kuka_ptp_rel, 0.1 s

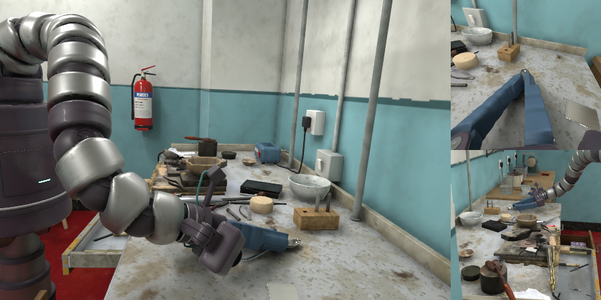R joints -27 32 25 11 85 25 28, 758 205 20, 46 83 -33, 89 -40 23, 5. Torso joints 225. Camera 982 -275 304, -59 78 -20, 79 61 5

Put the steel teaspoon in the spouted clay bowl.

PTP_REL {A1 0.10, A2 -0.50, A3 0.14, A4 0.18, A5 -1.96, A6 -0.22, A7 0.49}
GRIP(0.5)
